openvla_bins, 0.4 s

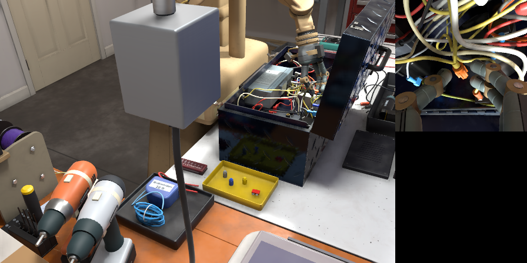R 329 -118 1069, 22 96 15, 80 -27 53, 19, tips 0 -17 122, 10 16 123, -10 16 123. Camera 647, -5 -84 -54

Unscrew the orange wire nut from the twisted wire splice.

128 128 128 128 128 128 21 128 132 128 128 123 128 128 124 128
